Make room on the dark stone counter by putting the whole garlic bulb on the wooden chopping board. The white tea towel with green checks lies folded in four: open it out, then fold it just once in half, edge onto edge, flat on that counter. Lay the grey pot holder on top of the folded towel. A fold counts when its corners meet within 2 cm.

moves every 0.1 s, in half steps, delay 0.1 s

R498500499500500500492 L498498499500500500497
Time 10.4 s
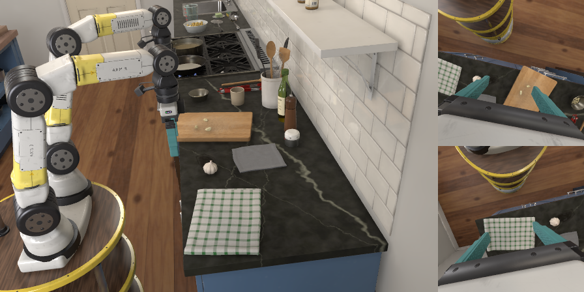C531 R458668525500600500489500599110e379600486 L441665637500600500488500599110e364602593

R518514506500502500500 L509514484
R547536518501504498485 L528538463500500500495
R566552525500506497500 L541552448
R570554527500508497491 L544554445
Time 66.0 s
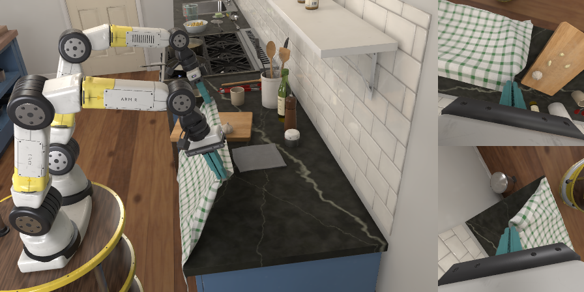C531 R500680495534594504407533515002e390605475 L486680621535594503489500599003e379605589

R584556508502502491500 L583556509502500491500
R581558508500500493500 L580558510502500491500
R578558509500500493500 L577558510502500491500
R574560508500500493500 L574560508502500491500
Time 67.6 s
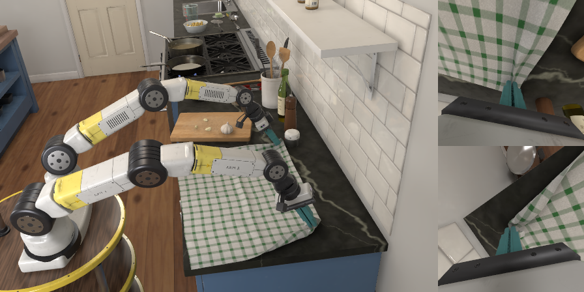C531 R564734502547588506412545516002e444656484 L549734628552585506489500599003e430655597

R496494499500500497500
R496498499
hold
hold
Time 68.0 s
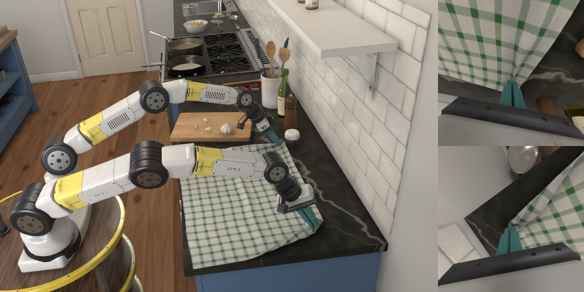C531 R564734502548587505413547516002e445658484 L550734628553585506488500599003e431657598

hold
L497496498
R497496498 L498496496
hold
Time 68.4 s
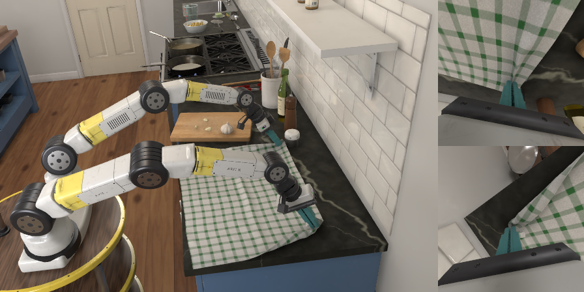C531 R564734502548587505413547516002e445658484 L550734628553585506488500599003e431657597

R497498498
hold
hold
L497498500
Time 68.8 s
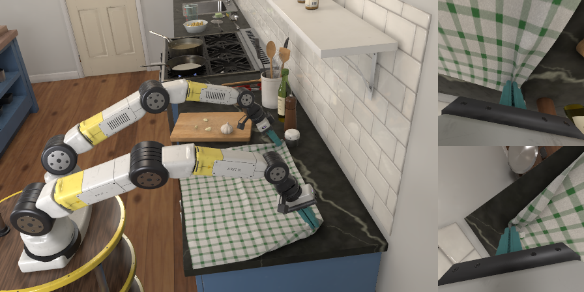C531 R564734501548587505413547516002e445658484 L550734628553585506488500599003e431657597

R498496496500500500510
R502490491500500500509
R505490486500500500521
R509494482
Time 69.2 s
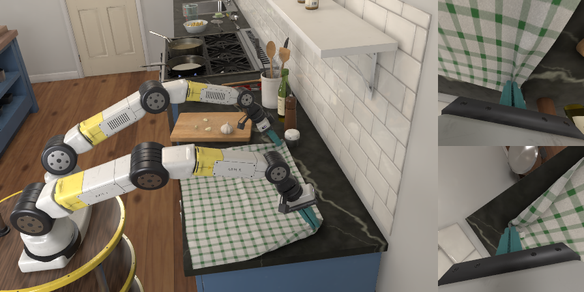C531 R565733500548588505413547516012e445659484 L550734628553585506488500599003e431657597

R510500477501500496517
R512502471502500491500
R514496465501500488521
R515492466501500486500
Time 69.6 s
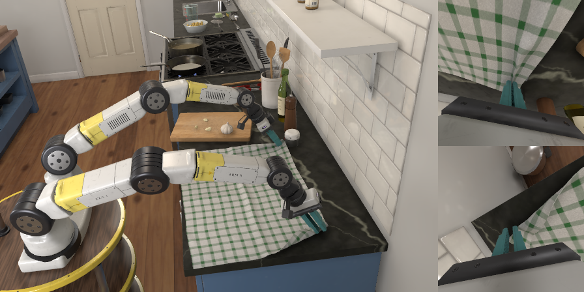C531 R568733494551586506415550516012e446660481 L550734628553585506488500599003e431657597

R509474474501500488500
R496446492
R475436514499500504500
R452448534498500516500
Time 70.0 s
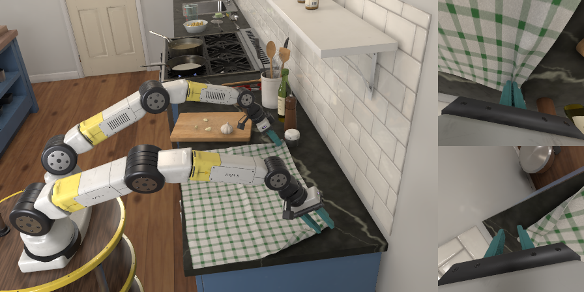C531 R568724492555583506417554516033e443654478 L550734628553585506488500599003e431657597

R452468534498500519500
R474486518
hold
hold
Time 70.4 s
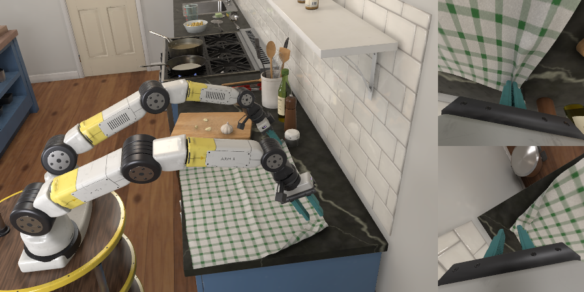C531 R562720496548587506413547516033e441651481 L550734628553585506488500599003e431658597

hold
R496498499
R496500505500500500495
R501516538500500493500
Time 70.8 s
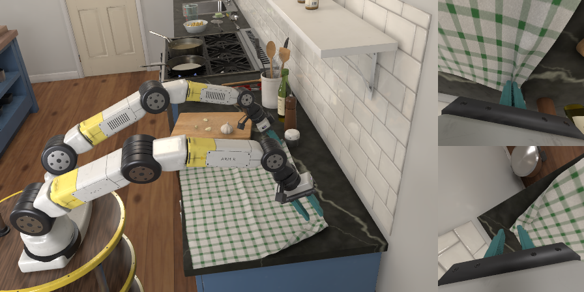C531 R562720497548587506413547516033e441651481 L550734628553585506488500599003e431657597

R505532574502500484490
R506538589502500481500
R507538585500500483492
R503538562501500488500
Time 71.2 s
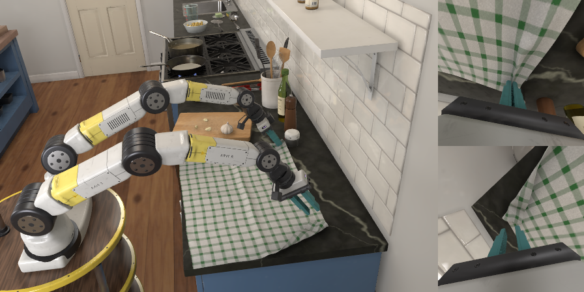C531 R564728515558581506419557517022e441649490 L550734628553585506488500599003e431657597

R500534533502500491500
R502528501
R504520481
R509510462 L497498498
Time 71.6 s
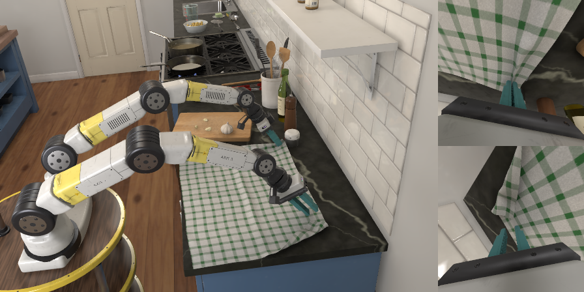C531 R565734517561579507422560517022e442650493 L550734628553585506488500599003e431657597

R510502453
R512500444
R512500444 L497498500
R512500447
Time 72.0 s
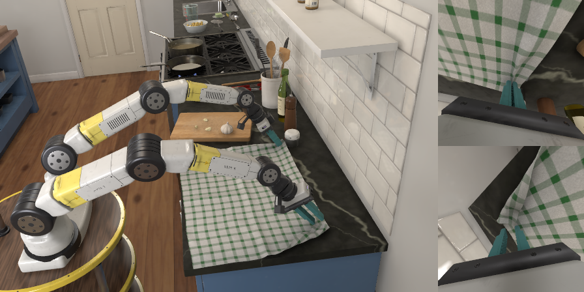C531 R569735506561579507422560517022e443654485 L550734628553585506488500599003e431657597

R511500446
R511500446
R514500445
R514500445
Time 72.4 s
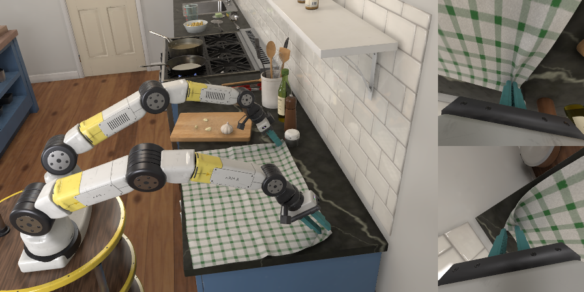C531 R572735494561579507421560517022e445658479 L550734628553585506488500599003e431658597

R511496448
R508480456
R506456472
R500434483
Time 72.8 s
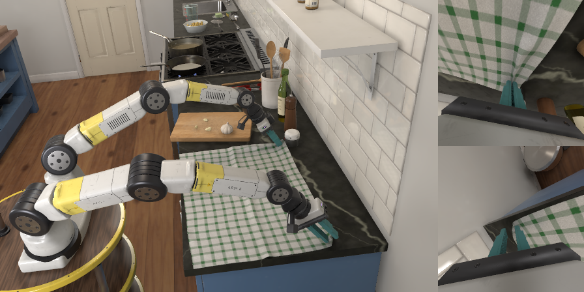C531 R574731485561579507422560517022e445661474 L550734628553585506488500599003e431657597

R497426490
R497450498
hold
R497500500
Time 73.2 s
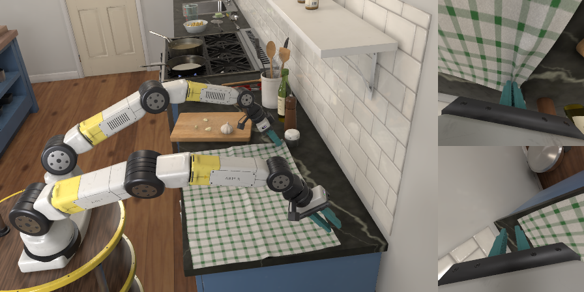C531 R574721484561579507422560517022e444658474 L550734628553585506488500599003e431657597

hold
hold
R463496500504512505503 L496498499500500500514
R428496499508526513504 L497498500500500500530
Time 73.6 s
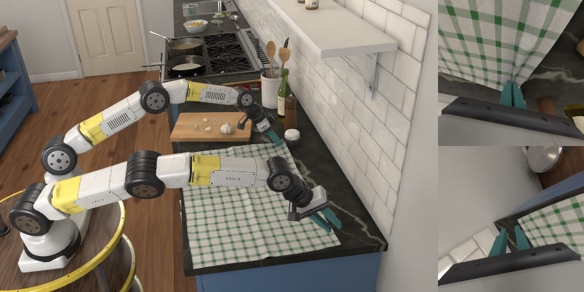C531 R574721484561579507421559518022e444659474 L550734628553585506488500599003e431657597

R417492498509530514500 L496496502
R418498496509530514506 L493492502
R418498496508530516500 L484458501
R418496496508530516500 L468424499
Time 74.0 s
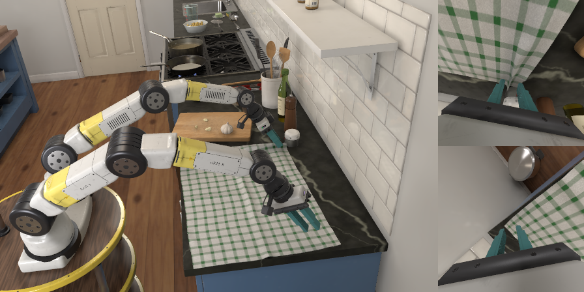C531 R556720483553585499423549540028e435641475 L549733628553585506488500599033e431657598

R418496496508530516500 L441430496500500507500
R418496496508530516504 L416458492498500516503
R418498499508528516500 L400480490497500520500
R418498499508528516503 L390492490497500520500
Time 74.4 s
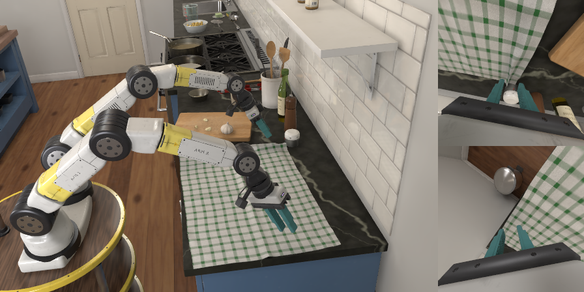C531 R538720483543590494429537560032e427630479 L535720627547588506488500599036e423642597

R420496497508530516500 L386496489497500520500
R418496499508530516500 L386496489498500523504
R418496499510528517500 L386496489496500525500
R420496497511528516504 L384496491498500523500
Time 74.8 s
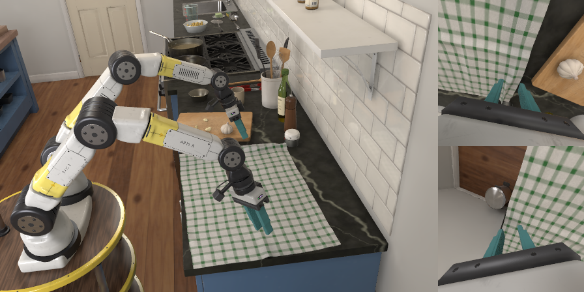C531 R518719482529595492443524579035e417620480 L508719625530595504488500599040e408624595

R418496499509530514500 L384496491498500523500
R417496501508530516500 L386496489498500523504
R420496500508530516500 L384496491498500523500
R420496500508528516504 L384496491496500525500
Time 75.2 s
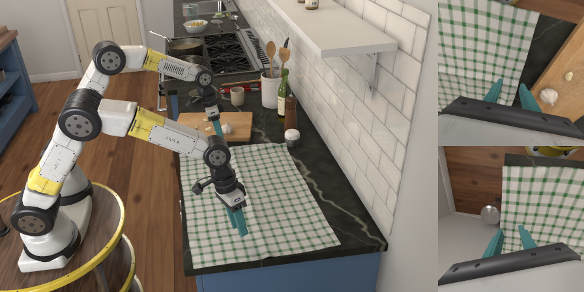C531 R503719483518598493458514590039e411615480 L486718623517599502489499599044e399617593

R418496499508528516500 L386494489495500524500
R420496500508530516500 L393494490497500520500
R419496502509530514500 L432496494499500514500
R424496501509526514500
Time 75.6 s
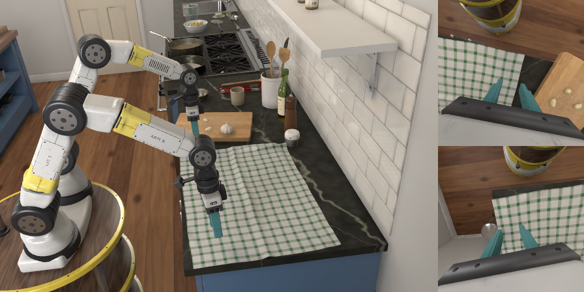C531 R485718483506600497479504598043e404611480 L463717622502600500489500599044e388610592

R454498498506516509500 L497500500
R486498499502506504503
hold
hold
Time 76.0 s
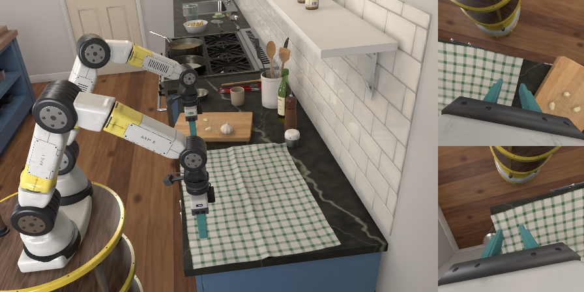C531 R477718483500600500489500599043e399608478 L462717622500600500489500599044e388610592

hold
R498500499500500500503
hold
hold
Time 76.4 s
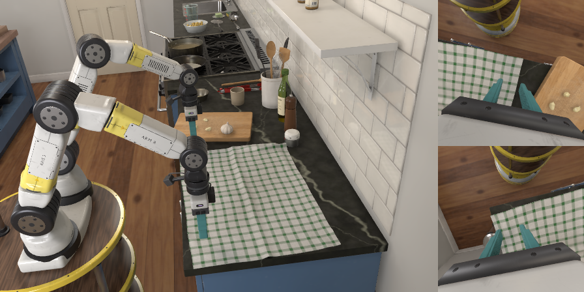C531 R477718483500600500489500599046e399608478 L462717622500600500489500599044e388610592

hold
R488526486500496500500 L476528492500498500500
R478554473500494500500 L455556486500494500500
R476564469500494500500 L449566484500494500500
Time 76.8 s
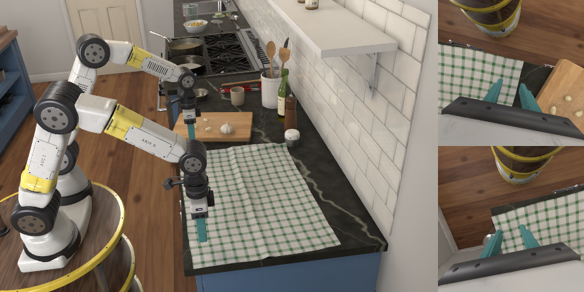C531 R475724480500600500487500599046e400609477 L457724620500600500486500599044e387610592

R477560470 L451564486500496500500
R481550478500496497500 L461552488500496500500
R487540488 L475540494
R494530495500498500500 L487530498
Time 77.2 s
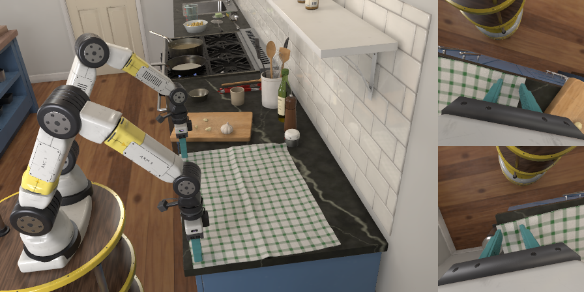C531 R472736475500600500484500599046e403611475 L449736618500600500484500599044e387610592

R498524499500500500490 L496524499498500499492
R497512500500500500500 L498512499
R496502499500500500481 L496504499500500500483
L498504499
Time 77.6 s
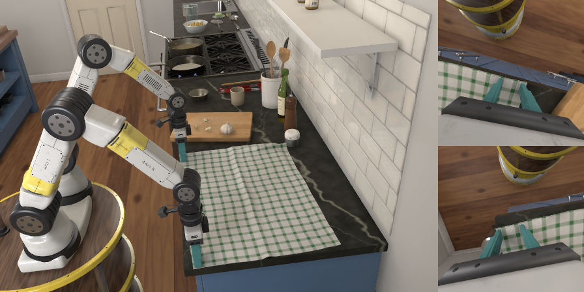C531 R472739475500600500483500599046e405612475 L449739618500600500484500599043e388611593

R498502499500500500490 L498502499500500500490
R498502499500500500490 L497502500500500500490
R497502500500500500490 L497502500500500500490
R497502500500500500490 L497502500500500500491
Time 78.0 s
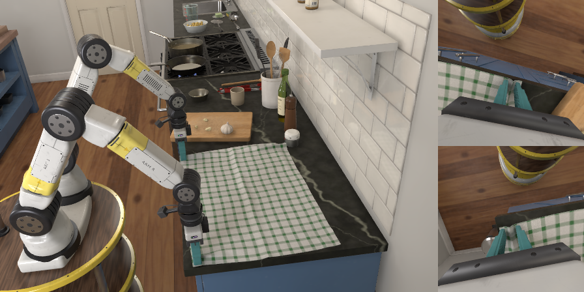C531 R471739475500600500483500599019e405612475 L449739618500600500484500599015e388611593

R498502499500500500490 L498502499500500500493
R498502499500500500491 L497502500
R497502498500500500491 L496502502502500501495
hold
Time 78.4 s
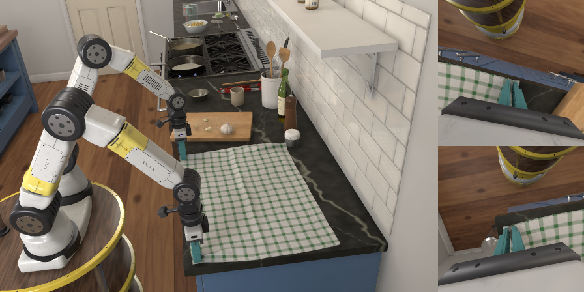C531 R471739476500600501483499599009e405612475 L449739617500600500484500599002e389611593

R500502497 L498502503
hold
hold
L498502503501498498500
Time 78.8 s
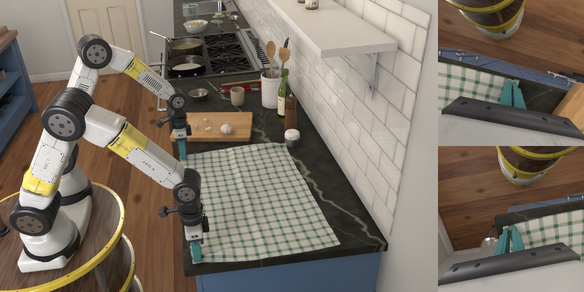C531 R472739476500600501483499599009e405612475 L449739617500600500484500599002e389611593

hold
hold
hold
R496502495 L496502502
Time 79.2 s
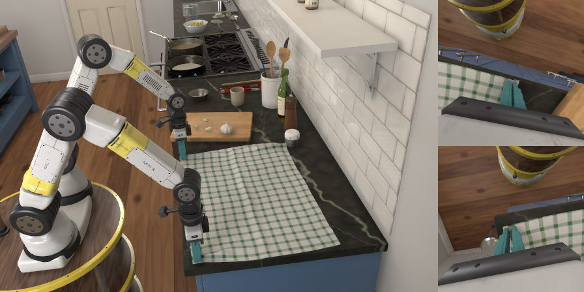C531 R472739476500600501483499599009e405612475 L449739617500600500483500599002e388611593

hold
hold
R498502496 L498502503
hold
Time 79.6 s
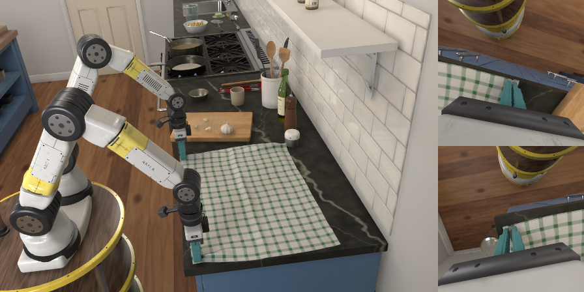C531 R472739476500600501483499599009e405612475 L449739617501600500483500599002e388611593

hold
R497498500 L498498499
R497490508 L499490494
R496476509498500499495 L498476496
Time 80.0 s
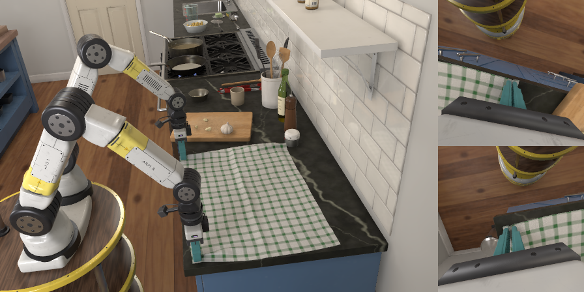C531 R471738476500600501483499599008e405612475 L449738617500600500483500599002e388610593

R493460510 L498460499
R491444508 L499444502
R492438507 L499438504
R495458504 L498458503
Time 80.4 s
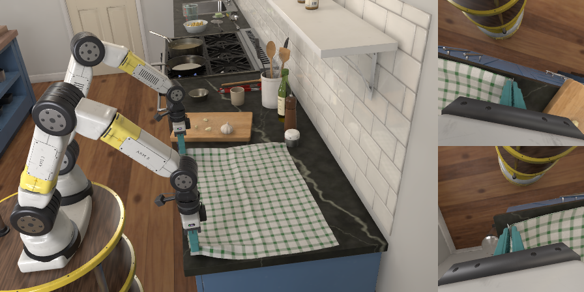C531 R470729478501600500483500599003e399609476 L449729617501600500483500599002e384608591

L497486500
hold
hold
R497498500500500500490 L497498500
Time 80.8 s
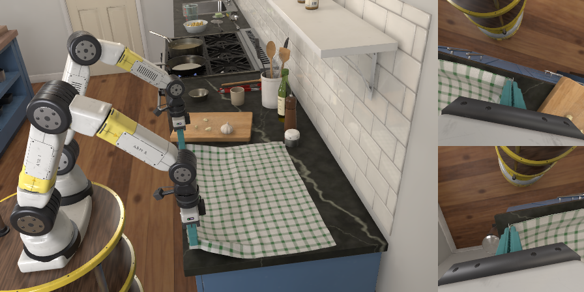C531 R470725479500600500483500599003e397607476 L449725617500600500483500599002e381607590

hold
R498498499
hold
hold
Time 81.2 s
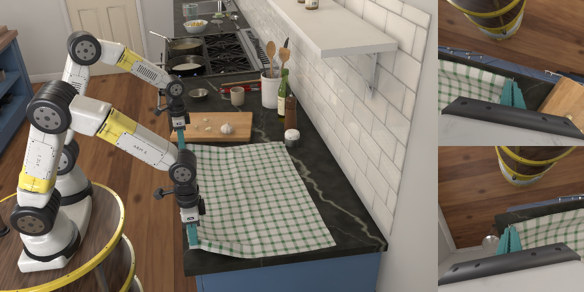C531 R470725479500600500483500599002e397607476 L449725617500600500483500599002e381607590

hold
hold
hold
R500500500 L500500500
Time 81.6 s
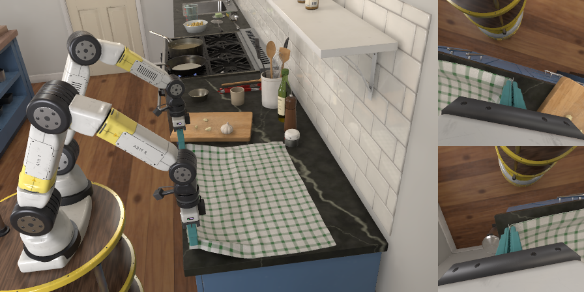C531 R470725479500600500483500599002e397607476 L449725617500600500483500599002e381607590

hold
hold
hold
R491454506500502500500 L498454506500502500500
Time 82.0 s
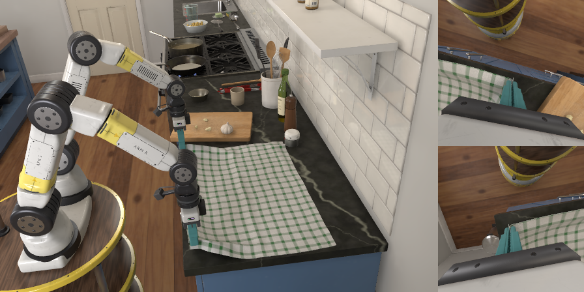C531 R470725479500600500483500599002e397608476 L449726617500600500483500599002e381607591

R486408509500504500500 L500408513500504500500
R482390511500506500500 L498392513500506500500
R482394511500506500500 L496394512500506500500
R480396507 L493396510500504500500
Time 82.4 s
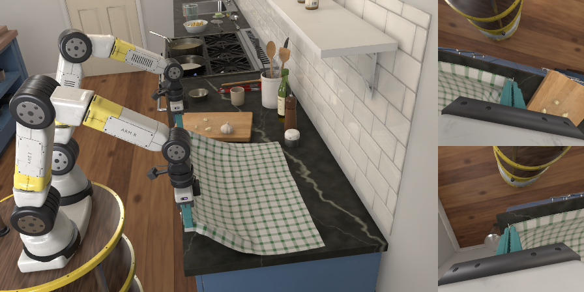C531 R468707481501600500487500599002e388604477 L449707620501600500487500599002e374604589

R475396504500504500500 L488396506500504500500
R473398502501504498500 L480396503500502497500
R470398500501500496500 L474398501499500494500
R467398498500500493500 L470400497500500493500
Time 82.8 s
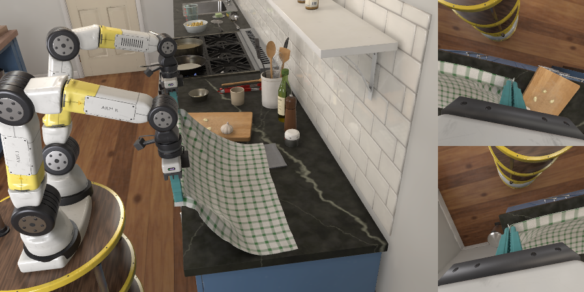C531 R463684482503600500489500599002e375600476 L446684621503600500488500599002e365601588

R466400495500500493500 L466400495502500494500
R466400495502500494500 L464398495502500494500
R466400495502500494500 L465400496500500493500
R464400495500500493500 L465400496499500494500
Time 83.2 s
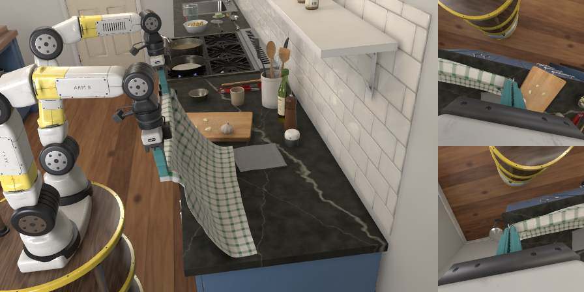C531 R454658481509600501489500599002e360598474 L438658620510600501489500599002e351599585

R464400495499500494500 L465400496501500496500
R465398496501500496500 L464400495502500494500
R466402495502500494500 L466402495500500493500
R466414495500500493500 L468412496500500493500
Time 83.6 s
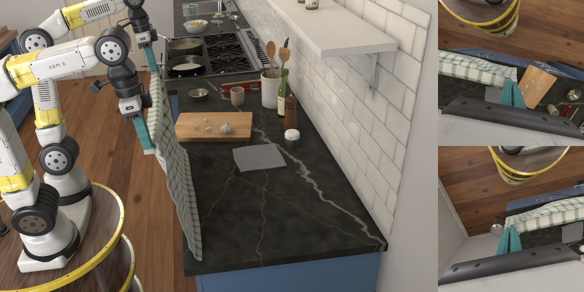C531 R447636480514599502488500599002e354598473 L431636619515599502488500599002e345598584

R472436497500500493500 L472436497500500493500
R485492496 L484492498
R498548499501500496500 L497548498501500496500
R512582501 L512582501501500496500
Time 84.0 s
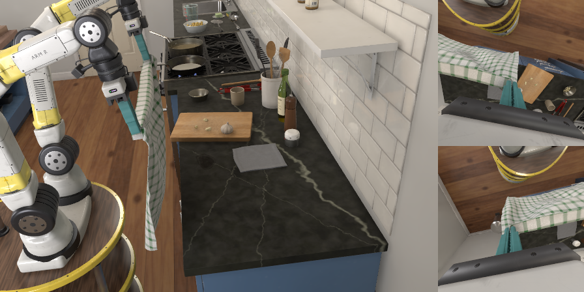C531 R444633480518598502488500599002e350598473 L428634619519598502488500599002e340598584

R519590502501502496500 L520590503501500496500
R542582504500502493500 L542582504501500496500
R562568507500500493500 L562568507500500493500
R580558510502500494500 L580558510500500493500
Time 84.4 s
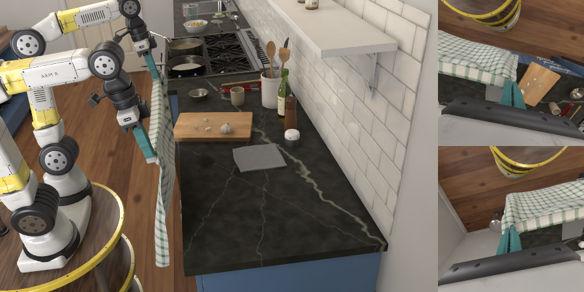C531 R453652481522598502489500599002e352598473 L437652620522598503488500599002e343598584

R587552510500500493500 L587552510500500493500
R593550509500500493500 L592548511502500494500
R593548509500500493500 L592548511502500494500
R593548509500500493500 L592548511500500493500
